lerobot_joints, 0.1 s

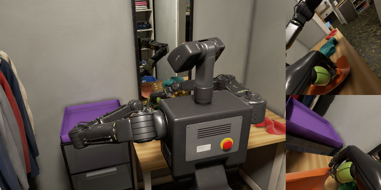R joints 88 19 -102 67 116 -23 -27, 632 43 939, 18 29 -94, 50 80 34, 1, tips 13 41 123, 22 56 125, 4 58 125, -13 52 122, -28 54 110. L joints 58 52 -65 127 91 -51 -23, 337 44 941, 1 -25 -97, -4 97 -25, 0, tips 18 -53 119, 21 -64 128, 4 -45 121, -13 -48 122, -28 -51 109. Torso joints 407. Base. Camera -616 335 1580, 90 -17 -40, -21 -98 -6
{"right_j1.pos": 87.9, "right_j2.pos": 18.9, "right_j3.pos": -102.0, "right_j4.pos": 66.6, "right_j5.pos": 115.7, "right_j6.pos": -22.6, "right_j7.pos": -26.6, "right_grip.pos": 1, "right_thumb_x.pos": 13.4, "right_thumb_y.pos": 41.3, "right_thumb_z.pos": 122.9, "right_index_x.pos": 21.6, "right_index_y.pos": 56.5, "right_index_z.pos": 125.1, "right_middle_x.pos": 3.7, "right_middle_y.pos": 58.0, "right_middle_z.pos": 125.4, "right_ring_x.pos": -12.8, "right_ring_y.pos": 51.9, "right_ring_z.pos": 121.7, "right_little_x.pos": -27.5, "right_little_y.pos": 53.6, "right_little_z.pos": 109.6, "left_j1.pos": 57.6, "left_j2.pos": 51.9, "left_j3.pos": -65.4, "left_j4.pos": 127.0, "left_j5.pos": 91.0, "left_j6.pos": -51.4, "left_j7.pos": -22.9, "left_grip.pos": 0, "left_thumb_x.pos": 17.5, "left_thumb_y.pos": -52.9, "left_thumb_z.pos": 119.3, "left_index_x.pos": 20.8, "left_index_y.pos": -63.7, "left_index_z.pos": 127.8, "left_middle_x.pos": 4.3, "left_middle_y.pos": -44.7, "left_middle_z.pos": 120.6, "left_ring_x.pos": -12.6, "left_ring_y.pos": -48.0, "left_ring_z.pos": 121.8, "left_little_x.pos": -27.9, "left_little_y.pos": -50.7, "left_little_z.pos": 108.8, "t1.pos": 407.2, "forward.pos": 0.0, "left.pos": 0.0, "turn_left.pos": 0.0}

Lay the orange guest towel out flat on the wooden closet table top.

{"right_j1.pos": 87.7, "right_j2.pos": 16.0, "right_j3.pos": -105.2, "right_j4.pos": 65.4, "right_j5.pos": 113.2, "right_j6.pos": -18.9, "right_j7.pos": -21.7, "right_grip.pos": 0, "right_thumb_x.pos": 16.9, "right_thumb_y.pos": 54.3, "right_thumb_z.pos": 117.9, "right_index_x.pos": 20.8, "right_index_y.pos": 48.8, "right_index_z.pos": 121.9, "right_middle_x.pos": 4.2, "right_middle_y.pos": 53.1, "right_middle_z.pos": 123.1, "right_ring_x.pos": -12.8, "right_ring_y.pos": 52.3, "right_ring_z.pos": 121.7, "right_little_x.pos": -27.5, "right_little_y.pos": 54.0, "right_little_z.pos": 109.6, "left_j1.pos": 55.2, "left_j2.pos": 54.3, "left_j3.pos": -65.5, "left_j4.pos": 125.9, "left_j5.pos": 92.7, "left_j6.pos": -50.8, "left_j7.pos": -28.3, "left_grip.pos": 0, "left_thumb_x.pos": 19.3, "left_thumb_y.pos": -71.6, "left_thumb_z.pos": 107.9, "left_index_x.pos": 19.6, "left_index_y.pos": -35.3, "left_index_z.pos": 116.3, "left_middle_x.pos": 4.4, "left_middle_y.pos": -44.5, "left_middle_z.pos": 120.5, "left_ring_x.pos": -12.6, "left_ring_y.pos": -48.6, "left_ring_z.pos": 121.9, "left_little_x.pos": -28.0, "left_little_y.pos": -50.6, "left_little_z.pos": 108.8, "t1.pos": 407.2, "forward.pos": 0.1, "left.pos": 0.1, "turn_left.pos": 0.0}
